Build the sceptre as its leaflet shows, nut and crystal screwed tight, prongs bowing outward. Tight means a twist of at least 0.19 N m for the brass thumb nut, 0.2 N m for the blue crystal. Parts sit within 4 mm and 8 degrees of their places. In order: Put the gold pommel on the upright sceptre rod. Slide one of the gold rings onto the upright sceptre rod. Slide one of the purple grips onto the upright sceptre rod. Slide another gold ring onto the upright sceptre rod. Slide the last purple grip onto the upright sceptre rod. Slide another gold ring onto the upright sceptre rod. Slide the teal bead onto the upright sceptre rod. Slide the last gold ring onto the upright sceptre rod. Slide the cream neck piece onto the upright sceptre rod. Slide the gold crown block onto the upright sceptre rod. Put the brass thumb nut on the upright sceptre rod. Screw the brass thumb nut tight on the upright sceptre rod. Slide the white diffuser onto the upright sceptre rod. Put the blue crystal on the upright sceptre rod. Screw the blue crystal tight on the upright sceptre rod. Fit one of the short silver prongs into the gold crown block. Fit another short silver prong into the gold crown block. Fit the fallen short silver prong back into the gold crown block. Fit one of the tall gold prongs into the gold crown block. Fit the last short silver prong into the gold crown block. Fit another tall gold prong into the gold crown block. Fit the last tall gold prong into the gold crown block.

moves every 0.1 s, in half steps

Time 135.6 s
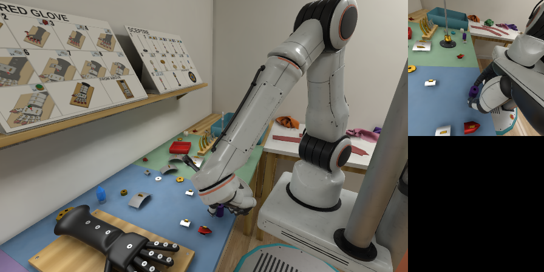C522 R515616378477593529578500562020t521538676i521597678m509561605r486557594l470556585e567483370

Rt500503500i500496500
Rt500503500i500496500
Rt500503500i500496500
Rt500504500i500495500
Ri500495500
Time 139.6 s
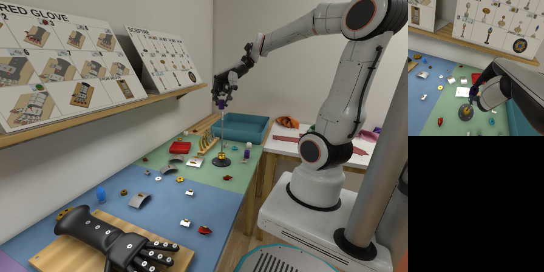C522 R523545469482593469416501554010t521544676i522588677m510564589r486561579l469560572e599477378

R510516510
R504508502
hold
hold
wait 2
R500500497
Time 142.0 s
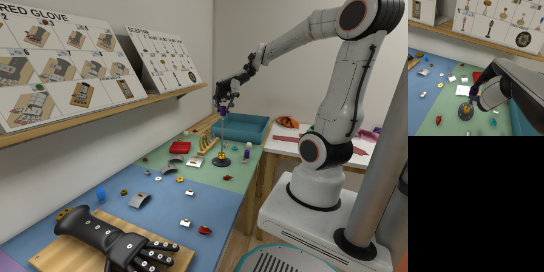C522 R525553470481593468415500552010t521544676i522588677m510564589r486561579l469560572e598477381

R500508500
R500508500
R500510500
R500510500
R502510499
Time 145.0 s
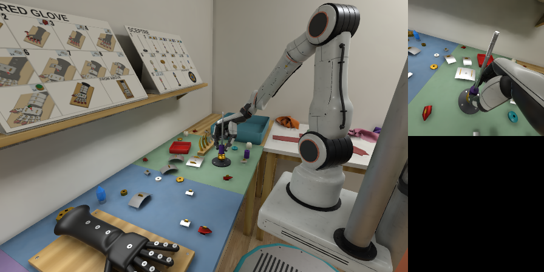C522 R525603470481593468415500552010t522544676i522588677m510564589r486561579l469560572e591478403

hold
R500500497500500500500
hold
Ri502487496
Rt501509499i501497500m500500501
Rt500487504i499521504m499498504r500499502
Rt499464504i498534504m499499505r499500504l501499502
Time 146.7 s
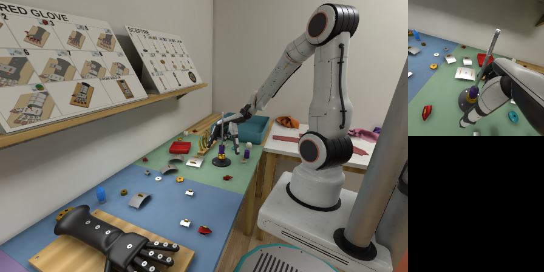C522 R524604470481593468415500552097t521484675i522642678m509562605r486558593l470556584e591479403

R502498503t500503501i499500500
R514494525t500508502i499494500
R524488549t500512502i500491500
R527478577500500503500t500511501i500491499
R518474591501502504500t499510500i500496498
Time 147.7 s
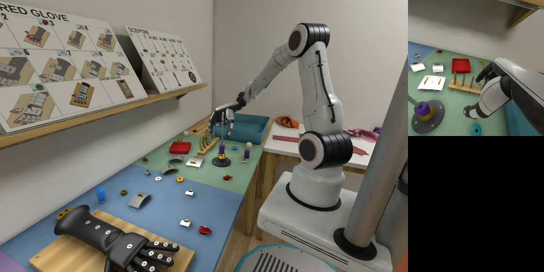C522 R523596510477593470419499559057t521511677i521617678m509562605r486557594l470555584e588486426

R448512588508520494500t500509499i500489489
R438522581508522491500t500508499i501488482
R433528575510526490500t500508494i502491483
R429534565510534490500t500509488i501496491
R429536558508540491500t501509483i501498496
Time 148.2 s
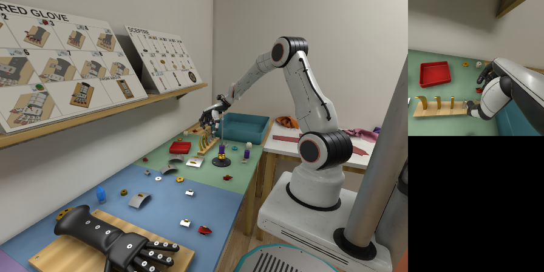C522 R506604532480596478436503576034t522526668i523601657m509562605r486557594l470555584e578495437

R435532546507542492500t500504490
R443526535506540495500t501504490
R452520523506538501500t500502498i500499500
R458516514504536502500t500499501i499500500
R463512507504534502500t500501499i500499500
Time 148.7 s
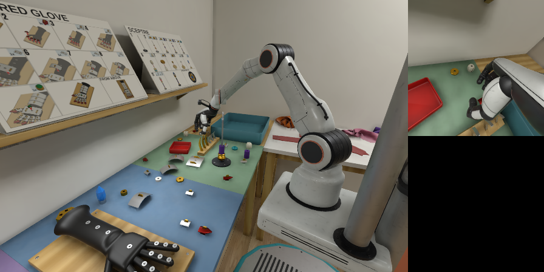C522 R493611541476596487466505594030t522530659i523600656m509562605r486557594l470555584e568500440

R466506505504530502500t500504498i500497499m500500498r500500499l500500499
R472504503502528503500t501503495i500501500m500501500r500499500l500500501
R474504502502528503500l500500501
R474506499502528503500m500500501r500500501
R475504496504528505500
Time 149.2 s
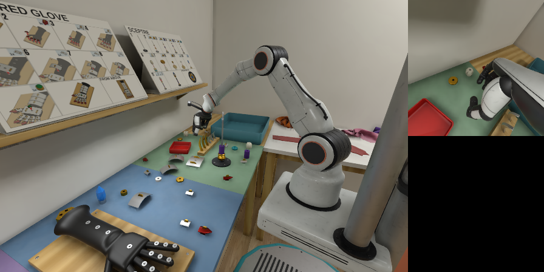C522 R485613542470595494492503600027t523533654i523600656m509562605r486557594l470555585e562502438

R476504495504528505500
R475504496502530506500
R473504497502534506500
R470506497503536508500
R466508495506542508500
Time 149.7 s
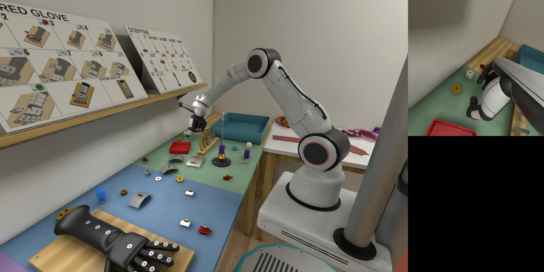C522 R478615543463593506524503597027t523533654i523601656m509562605r486557594l470555585e556504436

R461510494507552510500
R454508492508556511500
R454510492510556510500
R460510493510552510500
R468508491508540507500
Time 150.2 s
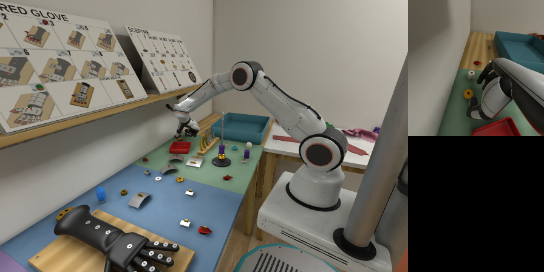C522 R467617543464588532567501574027t523533654i523601656m509562605r486557594l470555585e542514435

R480506493505526504500
R489502496504512502500
hold
hold
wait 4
R503496500
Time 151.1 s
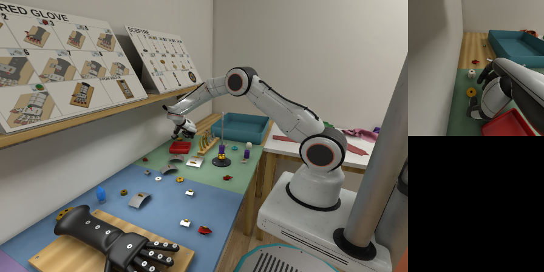C522 R465618543465586536573500568027t523533654i523601656m509562605r486557594l470555585e537519434

hold
hold
hold
R500500500
R498502501
R498504504
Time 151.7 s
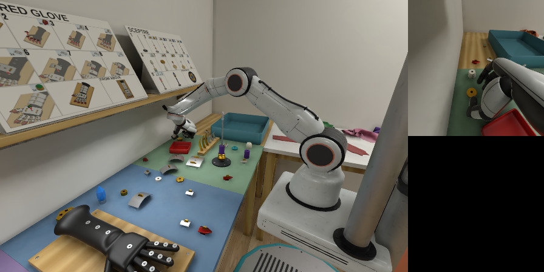C522 R464618543465587536573500568027t523533654i523601656m509562605r486557594l470555585e537520435

R496506505
R498506504
R498508504
R496506505
R498506504
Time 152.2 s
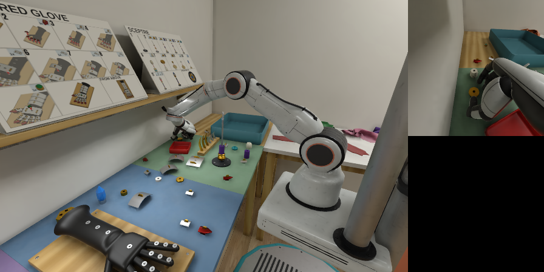C522 R463620545465587536573500568027t523533654i523601656m509562605r486557594l470555585e536522436

R498506504
R498506504
R498508504
R500506503
R500508503
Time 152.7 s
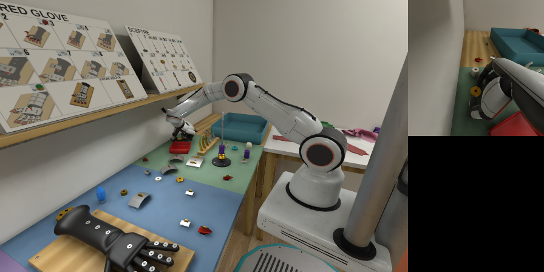C522 R462623546465587536573500568027t523533654i523601656m509562605r486557594l470555585e535525437

R500508503
R501510502
R500508500
R502498499
Rt500500501i500500501
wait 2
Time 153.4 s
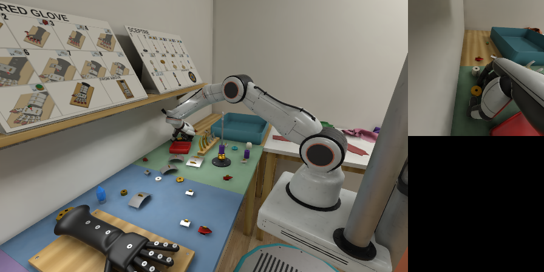C522 R462624546465586536573500568027t524533655i524600656m509562605r486557594l470555585e535526437

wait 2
R499498498t500504500i500498500
Rt500507500i500495500
hold
Ri501495500
Ri501495500
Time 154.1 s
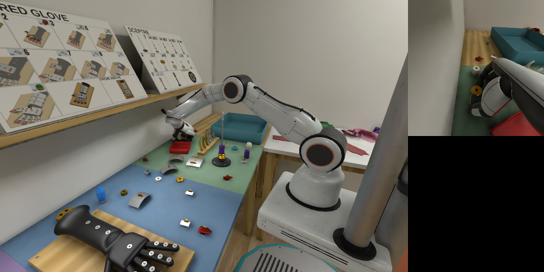C522 R462624546465587536573500568018t524539655i524595656m509562605r486557594l470555585e534526437

Ri501495500
Rt500502500i500495500
Rt500498500i499500500
Rt500501499i500498499m500500499r500500498l500500499
Rt501502498i501497498m500500496r500500496l501501497
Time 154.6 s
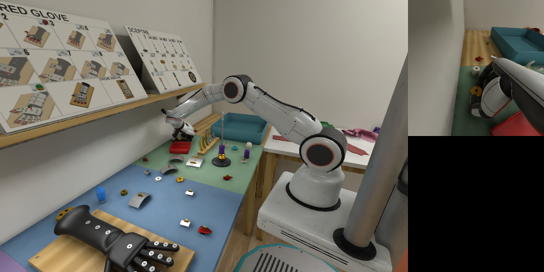C522 R462624546465586536573500568016t524539655i524592657m509562605r486557594l470555585e534526437

Rt501504499i501495499m500499495r500500496l501500496
Rm500500495r500500496l501501496
Rt500504499i500496499m500500496r500501497l500501497
R503496498t500505499m500500496r500501496l500501497
R517480492501494494500m500500496r500501496l500501497
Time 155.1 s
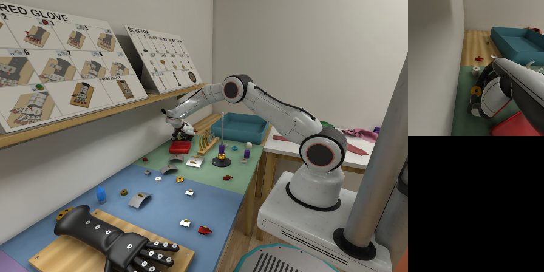C522 R462624546465587536573500568015t524540655i525590656m509562598r486558588l470557579e535526437

R532458486502486489500m500500496r499501496l500501497
R553444471503476480500i501495498m500500496r499501496l500501497
R568444457504466475500t501506498i501494498m500501496r499501496l500501497
R569448439509464471500t501507497m500501497l500501497
R561452427511464472500t501508497i501493497m500501497r500502497l500501497
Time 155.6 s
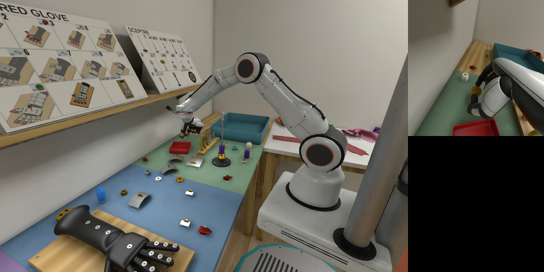C522 R477611536474591533553485584015t524540655i525590657m509562591r486559582l469559574e546505429

R549454419513466473500t500509497i501492497m500501498
R545454417510468477500t501510496i502491496
R543454413508466481500m500501499r500501499
R540450413505466484500
R538444420498468487500
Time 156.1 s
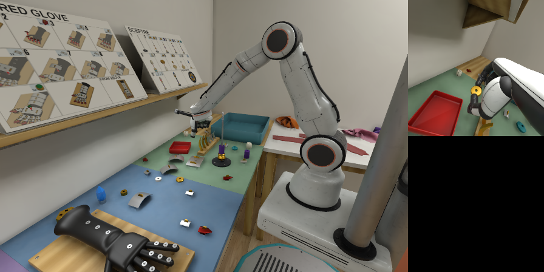C522 R489598513481591536518467593015t524540655i525590657m509564589r486561579l469559572e564486411

R534436425493468490500
R534428435487468492500
R531430445481470494500
R525434456483472498500
R521444464484476499500
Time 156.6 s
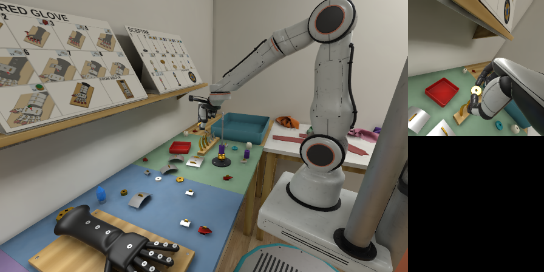C522 R498581496478595521489476596015t524540655i525590657m509564589r486561579l469559572e588477393

R519452471486480501500
R515458476487480500500
R514462479490482500500
R514462482490482503500
R514464482488482501500
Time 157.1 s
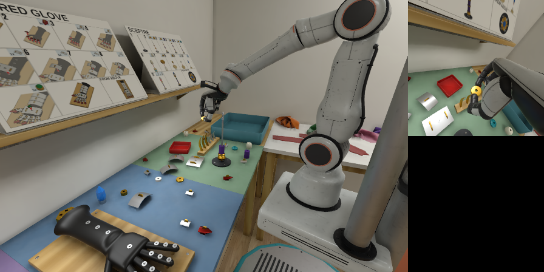C522 R503571488476597508471485595015t524540655i525590657m509564589r486561579l469559572e599477384

R516464481488482501500
R517464480488482504500
R519462478489480506500
R522462476489478506500
R526462475486476505500
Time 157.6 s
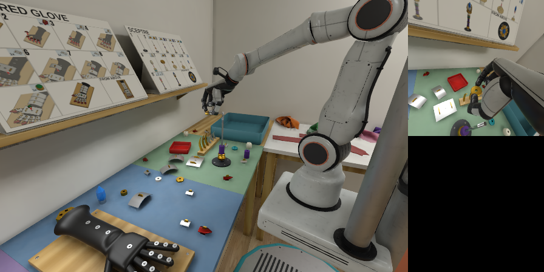C522 R508562481473596495455492589015t524540655i525590657m509564589r486561579l469559572e603478377

R530462473483474508500
R536464471483468510500
R540466470482464513500
R544474472479462516500
R545484474478462514500
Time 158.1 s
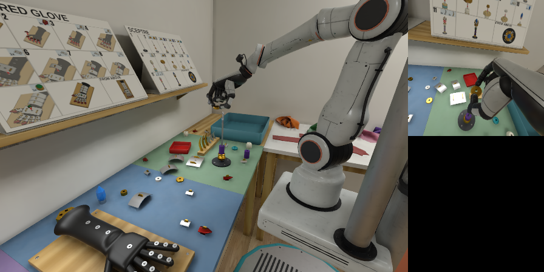C522 R518553472470591473431498572015t524540655i525590657m509564589r486561579l469559572e601478374

R534502482483468510500
R522518489488480507500
R509518496491490504500
hold
Rt501509497
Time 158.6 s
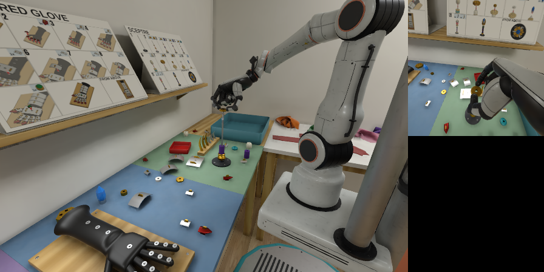C522 R524555468469587461420499560015t524540655i525590657m509564589r486561579l469559572e598477381

Rt500506498i500494497
Rt500504499i500495498
Rm500500501
Rr499500500l501500501
R500500500i501496498
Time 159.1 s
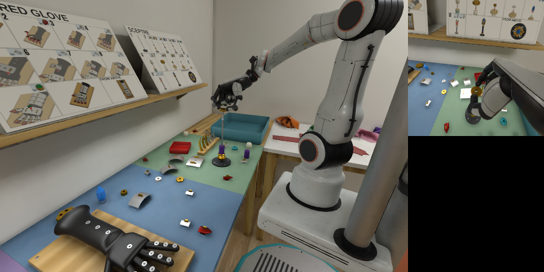C522 R524555468470587460420499560016t524540655i525590657m509564590r486561580l469559572e598477381

hold
hold
hold
R501500502
R502502503
R501506502
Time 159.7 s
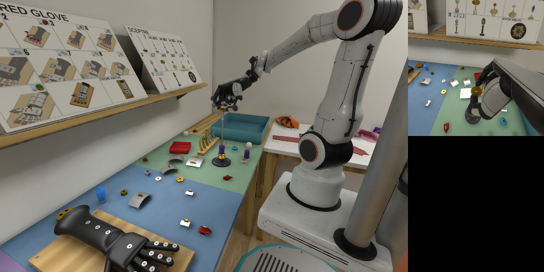C522 R524556469470587460420499560016t524540655i525590656m509564590r485561580l469559573e597477382

R500508500
R500510500
R500510500
R502510499
R502508499
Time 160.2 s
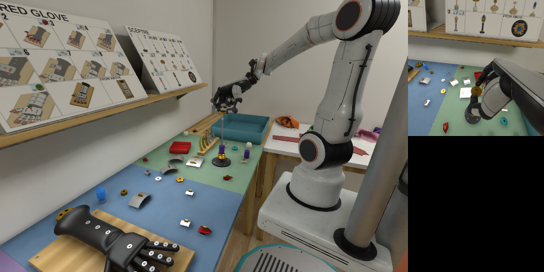C522 R524559469470587460420500560016t524540655i525590656m509564590r485561580l469559573e597477383

R500508500
R500510500
R502510499
R502510499
R500508500
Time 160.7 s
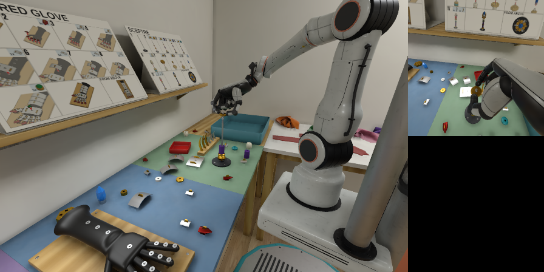C522 R524561469470587460420499560016t524540655i525590656m509564590r485561580l469559573e597477383

R500510500
R500510500
R502510499
R502510499
R500510500
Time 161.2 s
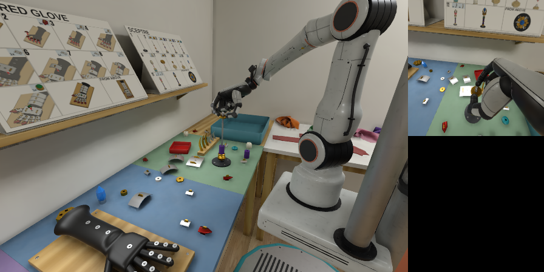C522 R524564469470587460420500560016t524540655i525590656m509564590r485561580l469559573e597477384

R500508500
R500508500
R503508500
R502510499
R500510500
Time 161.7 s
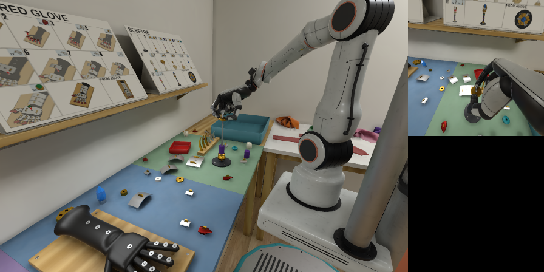C522 R524567469470587460420499560016t524540655i525590656m509564590r485561580l469559573e596477385

R500510500t500506498
Rt500505498i500496499
hold
hold
R503524500
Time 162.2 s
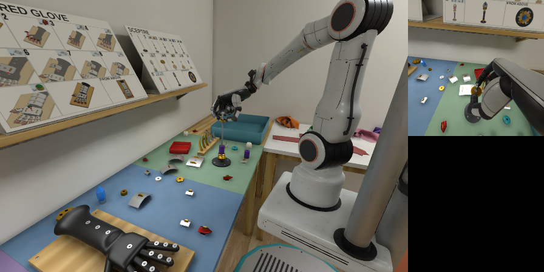C522 R523568469470587460420500560016t524540655i525590657m509564590r485561580l469559573e596477386

R501550502
R500566500t500506497i501495498
R500570500t500507497
R500574500t500508497i501494497m500500499
R502572499t501509497i501493497r500501499
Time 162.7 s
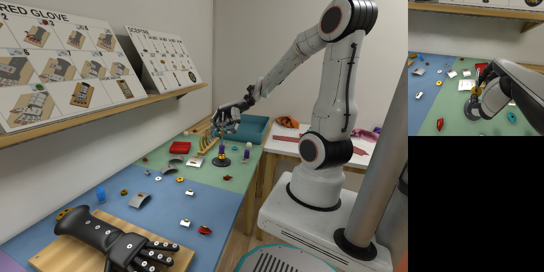C522 R523583469470586460420500560016t524540655i525590657m509564590r485561580l469559573e594477395

R503566500t501510496i501492496l500500499
R503560500
R500546500i502491496
R500530500
R502514499
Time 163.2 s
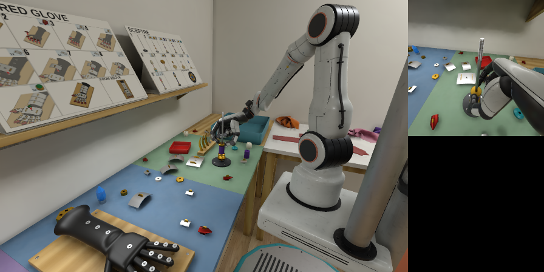C522 R523600469470586460420500560016t525540655i525590657m509564589r485561579l468559572e591479405

Rt500508497i501494498
Rt499507498i500495498
Rt499505498i500496498
R500500500i500496499l501500501
Rt500502502i499501505m500500501
